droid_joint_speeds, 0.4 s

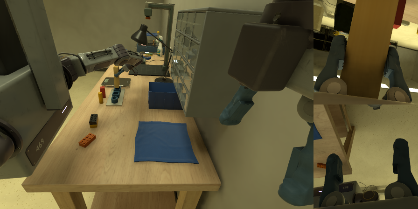R joints 159 4 -11 61 -2 -97 -9, 423 -299 421, 0 0 -100, 0 -100 0, 72. L joints 102 34 -51 47 18 -90 -79, 205 632 150, -79 4 -61, -4 -100 0, 52. Torso joints 514. Base. Camera 307 -385 518, 16 84 -52, 99 -14 7

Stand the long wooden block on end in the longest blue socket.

[0.00, 0.00, 0.00, 0.00, 0.00, 0.00, 0.00, 0.00, 0.00, 0.01, 0.04, 0.03, 0.01, 0.06, 0.00, 0.44, 0.000, 0.000, 0.000, 0.000]
